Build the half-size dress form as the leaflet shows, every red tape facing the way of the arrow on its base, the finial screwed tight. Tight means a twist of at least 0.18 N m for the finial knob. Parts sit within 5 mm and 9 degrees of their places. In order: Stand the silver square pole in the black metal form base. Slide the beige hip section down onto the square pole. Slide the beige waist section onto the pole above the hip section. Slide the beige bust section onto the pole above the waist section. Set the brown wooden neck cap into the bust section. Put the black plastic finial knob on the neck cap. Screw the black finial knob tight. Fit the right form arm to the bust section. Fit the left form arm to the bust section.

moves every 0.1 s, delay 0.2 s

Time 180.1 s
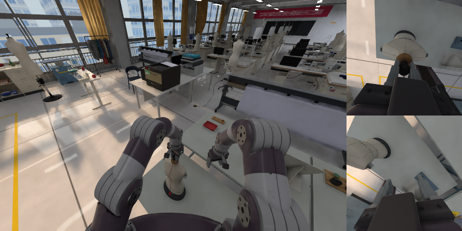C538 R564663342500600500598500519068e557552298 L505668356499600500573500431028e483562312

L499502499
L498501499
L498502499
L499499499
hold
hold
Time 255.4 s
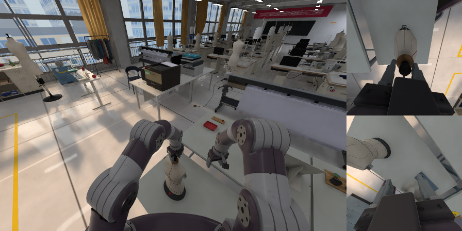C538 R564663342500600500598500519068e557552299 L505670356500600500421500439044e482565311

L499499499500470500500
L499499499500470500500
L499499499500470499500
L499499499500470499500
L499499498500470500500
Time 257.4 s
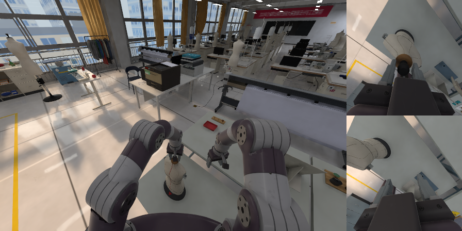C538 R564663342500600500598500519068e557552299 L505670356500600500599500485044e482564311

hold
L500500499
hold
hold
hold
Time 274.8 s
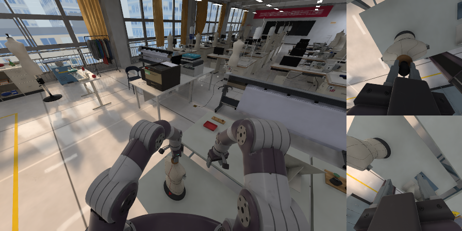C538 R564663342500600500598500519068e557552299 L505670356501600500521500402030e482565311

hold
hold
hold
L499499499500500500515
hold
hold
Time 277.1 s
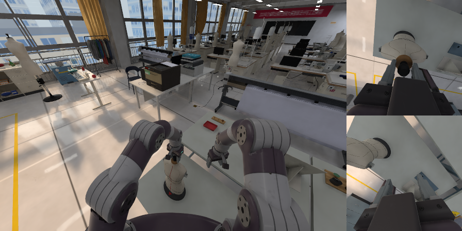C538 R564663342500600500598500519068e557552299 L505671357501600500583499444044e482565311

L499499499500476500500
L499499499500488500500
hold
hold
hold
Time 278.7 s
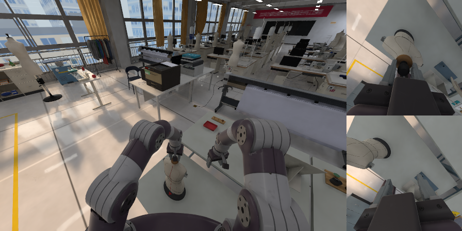C538 R564663342500600500598500519068e557552299 L505670356501600500598499480041e482565311

hold
L499499499500500500497
hold
L500499499500500500497
hold
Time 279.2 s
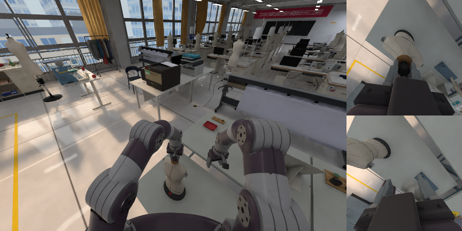C538 R564663342500600500598500519068e557552299 L505670357500600501598500480032e482565311

L499499499500500499497
hold
L499499498500500500497
L500499498500500500497
L499499499500500500497
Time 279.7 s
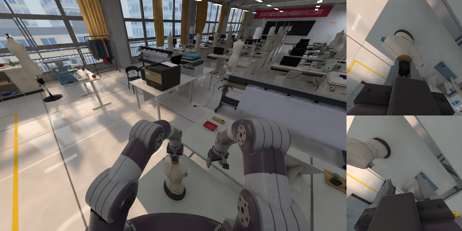C538 R564663342500600500598500519068e557552299 L505670357501600500598499480029e482565311

L499499499500500500497
L499499499500500500497
L499499499500500500497
L499499499500500500497
L499499498500500500497
L499499498500500500497
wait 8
L499499499501502500500
L499499499501506500500
L500499499500509500500
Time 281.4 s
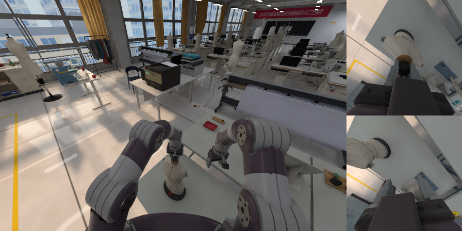C538 R564663342500600500598500519068e557552298 L505670357501600500598499480029e482565311

L500499499500511500500
L499499499500511500500
L499499499500510500500
L499499499500510500500
L499499499500511500500
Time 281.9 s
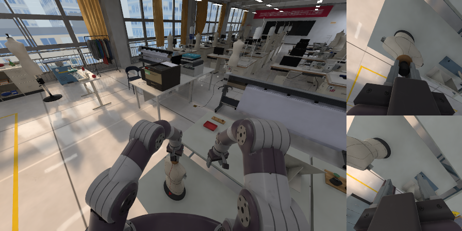C538 R564663342500600500598500519068e557552299 L505670357501600500593499464029e482565311

L499499498500511500500
L499500498500511500500
L499500499500511500500
L499499499500511500497
L499499499501511500497
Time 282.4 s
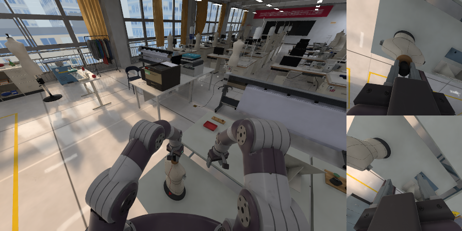C538 R564663342500600500598500519068e557552299 L505670357501600500584500446029e482565311

L499499499501511500500
L499499499500511500500
L499499499500510500500
L499499499500507500500
L499499499500505500500
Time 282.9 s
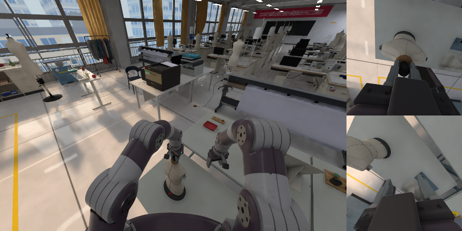C538 R564663342500600500598500519068e557552299 L505670357501600500572500431029e482565311

L499499499500504500500
L499499498500504500500
L499499498500504500500
L499499499500504500500
L499499499500504500500
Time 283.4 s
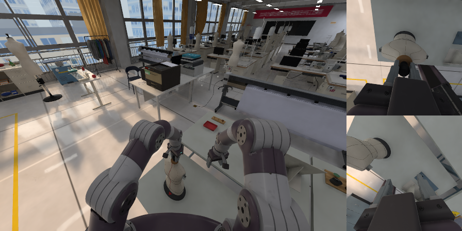C538 R564663342500600500598500519068e557552298 L505670357501600500565500424029e482565311

L499499499500504500500
L499499499500499500500
hold
hold
hold
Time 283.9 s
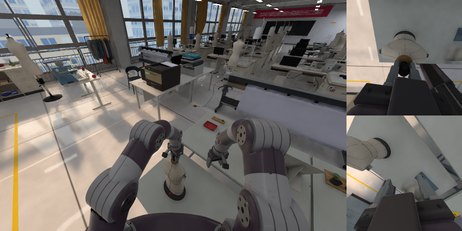C538 R564663342500600500598500519068e557552299 L505670357500600500562500422029e482565311

hold
L499499499500500500515
hold
hold
hold
hold
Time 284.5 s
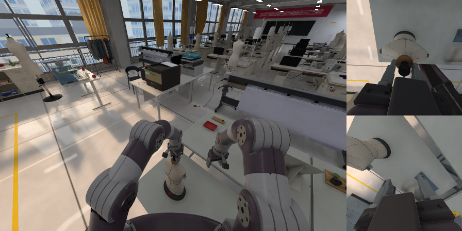C538 R564663342500600500598500519068e557552299 L505670357500600500563500422044e482565311

hold
hold
hold
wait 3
L499499498500494500500
L499499498500482500500
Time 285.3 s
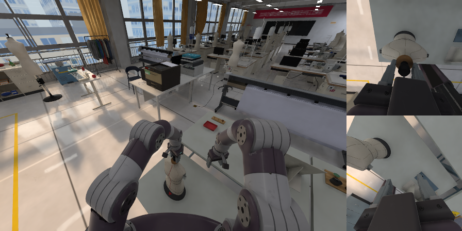C538 R564663342500600500598500519068e557552299 L505670357500600500563500422044e482565311

L500499498500473500500
L500499499500470500500
L499499499500470500500
L499500499500471499500
L499500499500476499500
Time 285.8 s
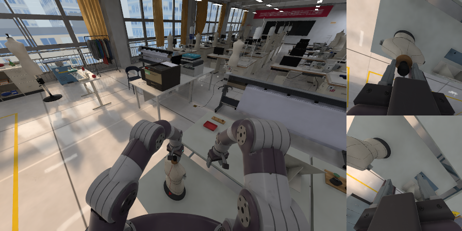C538 R564663342500600500598500519068e557552299 L505670357500600500589500455044e482565311

L499499499500488500500
hold
hold
L499499498500500500500
hold
hold
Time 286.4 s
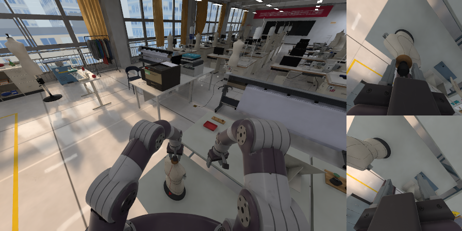C538 R564663342500600500598500519068e557552299 L505670357501600500598499481044e482565311

hold
L500499499501500500492
hold
L499499498500500500492
hold
L499499499500500500492
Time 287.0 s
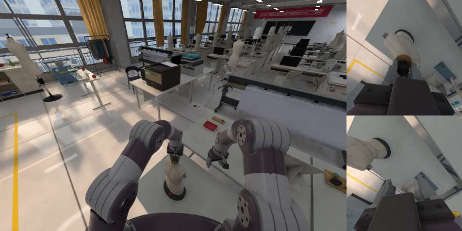C538 R564663342500600500598500519068e557552299 L505670356501600501598500481029e482565311

hold
L499499499500500500492
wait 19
L499499499500502500500
L499499499500506500500
L499499499500510500500
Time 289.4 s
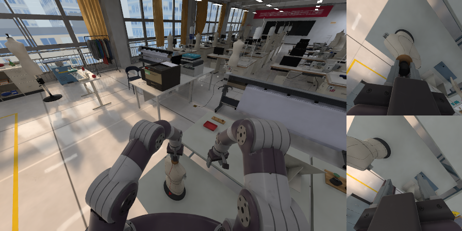C538 R564663342500600500598500519068e557552298 L505670356501600500598500481028e482565311

L499499499500511500500
L499499499500497500500
hold
hold
hold
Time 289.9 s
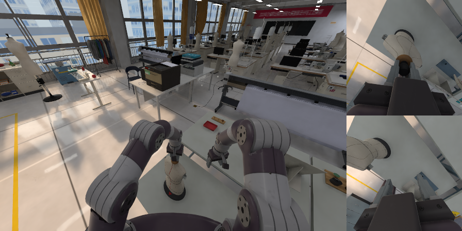C538 R564663342500600500598500519068e557552298 L505670357501600500597499476028e482565311

hold
L499499498500500500516
hold
hold
hold
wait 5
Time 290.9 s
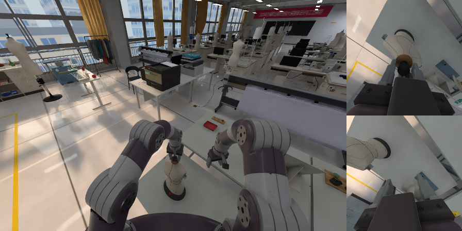C538 R564663342500600500598500519068e557552299 L505670356501600500597499476044e482565311

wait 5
R503500496 L499495499
R509500493500499500500 L499490499500500500505
R515500489500498500500 L499485499
R520501486500497500500 L500480499
R526503482500497500500 L500478499
R531504478500497499500 L499479499
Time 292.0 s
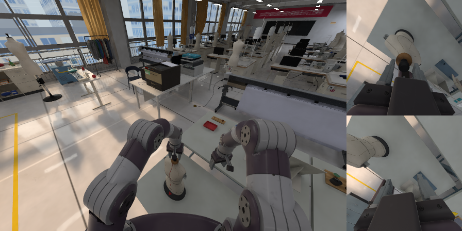C538 R569663339499600500598501521068e559551297 L505666356501600500597499476049e481563310

R532503476500496499500 L497487499
R533504475500495499500 L494495498
R533504474500496499500 L489499498500501500500
R532504472499496499500 L484500498
R531505471499496499500 L478501498
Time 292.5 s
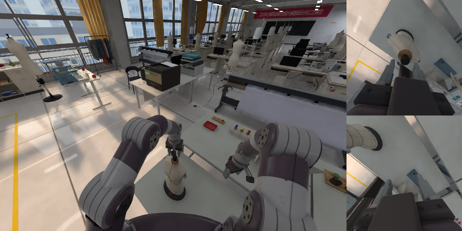C538 R586666328499600500596501529068e567551293 L503658357501600500597499476049e479559307

R531505471500496499504 L473501497
R530505471500495499500 L469501497
R529506470499495499497 L466501497500501500500
R529506470499496499500 L465502497
R528506471499496499500 L465502497
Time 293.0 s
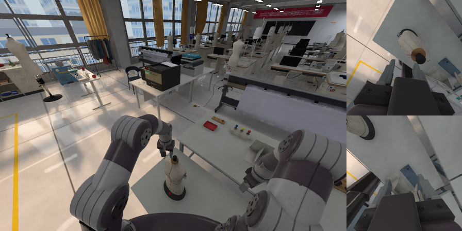C538 R604669312499600501593501537070e578552287 L490659356501600500597499475049e473556307

R527506471499496499500 L464502496
R527506471500496499500 L465502496500501501500
R527506471500496499500 L467503496
R527506470499496499504 L468503496
R527506471499495498500 L471503495
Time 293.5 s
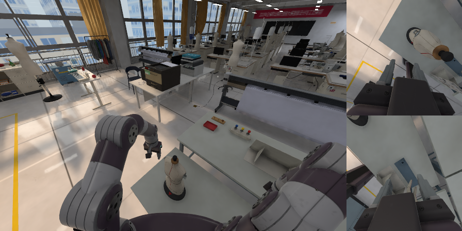C538 R620673297499600501590501544069e588555280 L471661354501600500597499474049e464554306

R526506470499495499500 L474503495501501501500
R526506468499496499500 L474504495
R525507466500496499500 L475505495
R524506463500496499500 L475506495
R522505462499496499503 L476508495
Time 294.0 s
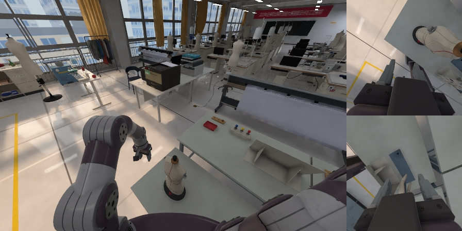C538 R634677281499600500586501551073e598560272 L456663352501600500596499473049e456554306

R520506461499496499500 L476509495500501500500
R519506460499496499496 L476510495
R519506459499495499500 L476511495500501501500
R519507459499495499500 L475512494
R517508459499496499500 L476512494
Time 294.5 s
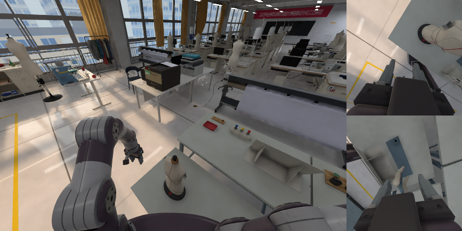C538 R646681260499600500581500558070e607565260 L444669350501600500596499472049e449556307

R516508459500496499500 L476513494
R516509460500496500500 L476514495500501500500
R515510461499496500500 L477515495
R514510463499496499500 L478516494
R514512464499495499500 L477517494
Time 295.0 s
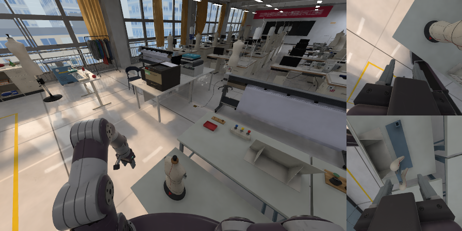C538 R656686238499600501576500565070e613574247 L431676348501600500595499470049e441561310

R514513467499495499500 L477517494500501501500
R513514470499496499500 L478517494
R513517473499497499500 L479517494
R512519477499497499500 L480517494
R510521483 L483515494
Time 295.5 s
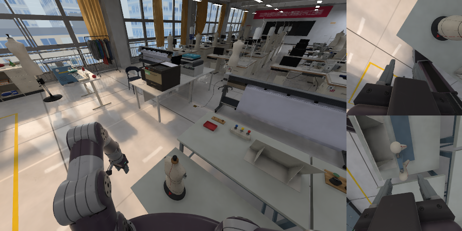C538 R664694220499600500571500571070e618585236 L419686345501600500595499469049e433568313

R507521488500499499500 L486512496
R504517492 L490509497
R502512495 L493506497500501500500
R500506498 L495502499
hold
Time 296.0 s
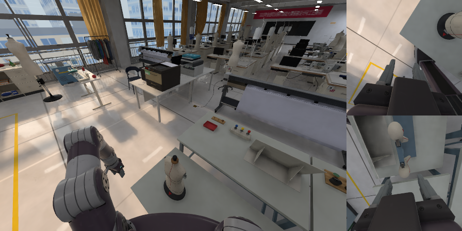C538 R668704213500600500569500573070e621599230 L412693342501600500595499469049e426574314

L499500500
R499499500500499500500
hold
hold
hold
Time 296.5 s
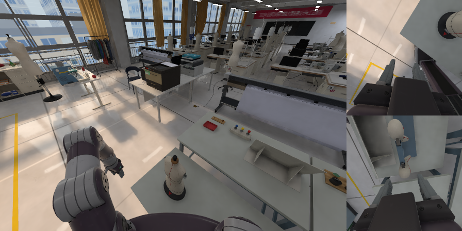C538 R668705212500600500568500573070e621600230 L411693342501600500595499468049e426574314

hold
R500499501 L499501501
hold
R499499501 L499500501
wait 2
R499505500
R499511500
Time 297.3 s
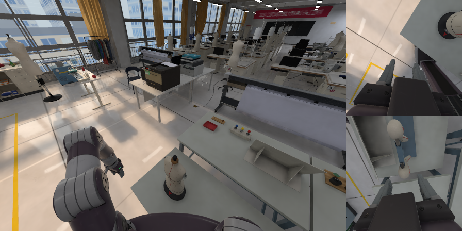C538 R668705213500600500568500573070e621600230 L411693342500600500595500468049e426574314

R499518500
R499523500
R499524500
R499523500
R499521500
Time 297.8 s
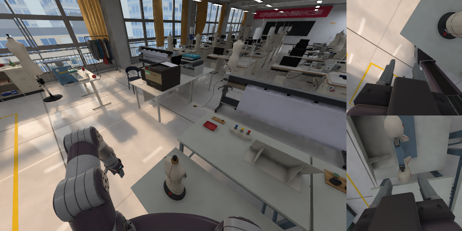C538 R668713213499600500568500573070e622607230 L411693342501600500595499469049e426574314

R499518500
R499514501
R499510501
hold
R499500500
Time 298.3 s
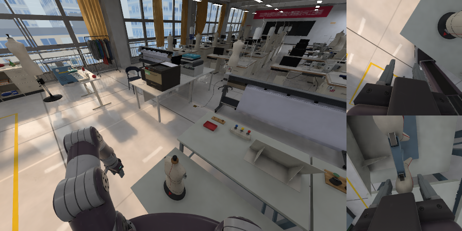C538 R668725213499600500568500573070e622618230 L411693342500600500595499469049e426574314

hold
hold
R499499500500500500484
hold
hold
hold
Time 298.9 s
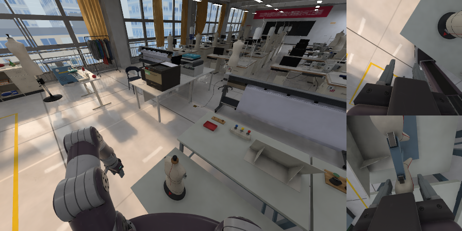C538 R668726213500600500568500573061e622619230 L411693342500600500595500468049e426574314

R499499500500500500490
hold
hold
hold
R499499500500500500486
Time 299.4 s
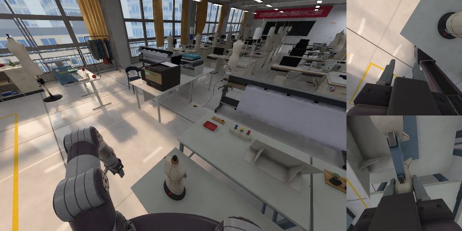C538 R668726213500600500568500573044e622620230 L411693342500600500595500469049e426574314

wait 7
R499498500
R499496500
R499493500
R499492500
R498492500
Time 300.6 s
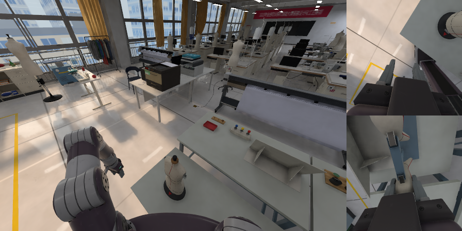C538 R668726213500600500568500573041e622619230 L411693342500600500595500469049e426574314

R499493500
R499493500
R499493500
R499493500
R498493500
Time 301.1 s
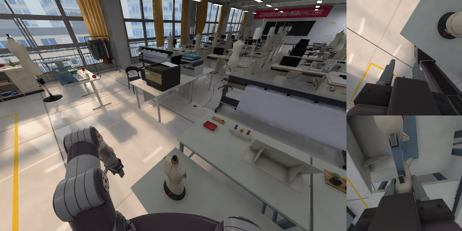C538 R668722213499600500568500573041e622616230 L411693342500600500595500469049e426574314

R498493500
R499493500
R499493500
R499493500
R499493500
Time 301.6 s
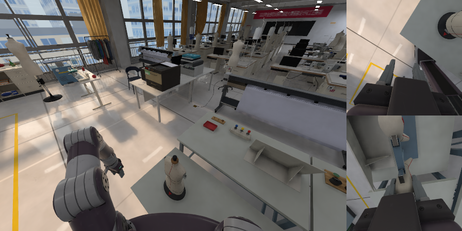C538 R668719213500600500568500573041e622613230 L411693342500600500595500469049e426574314

R499493500
R499493500
R500493500
R499493500
R499493500
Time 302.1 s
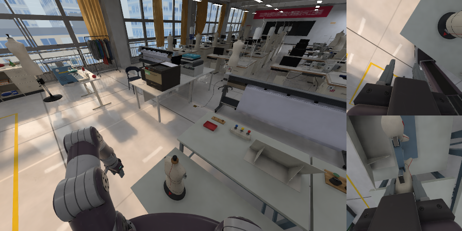C538 R668716213500600500568500573041e622610230 L411693342500600500595500469049e426574314

R499495500
hold
R499498500
hold
hold
R500493499
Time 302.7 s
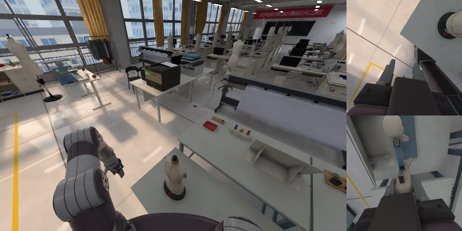C538 R668713213499600500568500573041e622607230 L411693342500600500595500469049e426574314

R502487499499501499500
R504483501
R505482506500502500500
R511482517500505500500
R518482529500507499500
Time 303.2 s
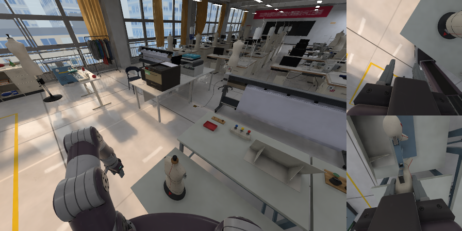C538 R669709213500600499569500573041e622604231 L411693342500600500595500469049e426574314

R521485537500507500500
R520487539501508500500
R512489536501509500500
R502489533500510500500
R490490533500510500500
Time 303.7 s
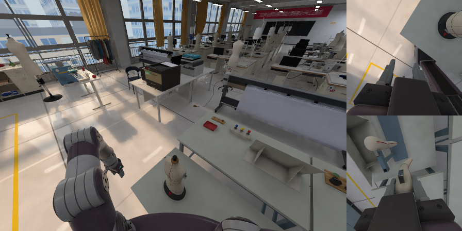C538 R679701228500600499577500563041e625601240 L411693342500600500595500469049e426574314

R479491536501510500500
R472491538501510500500
R468491539500510500500
R464492538500509501500
R462493537501509501500
